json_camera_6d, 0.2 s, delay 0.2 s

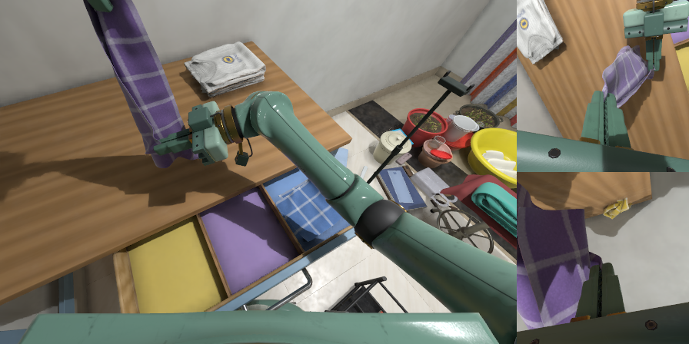R -183 -48 400, -96 27 10, 18 83 -53, 2. L -184 -206 242, 0 22 98, -18 96 -22, 2. Base. Head 0 57. Camera 1274, 0 -54 -84
{"right": {"position": [-0.183, -0.048, 0.400], "rotation": [0.231, 0.492, 0.839, 0.176, 0.827, -0.533], "gripper": 0.002}, "left": {"position": [-0.184, -0.206, 0.242], "rotation": [0.984, 0.174, -0.044, -0.179, 0.960, -0.217], "gripper": 0.002}, "base": [0.000, 0.000, 0.000], "head": [-0.002, 0.996]}

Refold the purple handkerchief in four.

{"right": {"position": [-0.166, -0.057, 0.401], "rotation": [0.307, 0.438, 0.845, 0.191, 0.842, -0.505], "gripper": 0.000}, "left": {"position": [-0.189, -0.204, 0.238], "rotation": [0.998, -0.067, 0.011, 0.068, 0.970, -0.232], "gripper": 0.001}, "base": [0.000, 0.000, -0.001], "head": [-0.002, 0.997]}
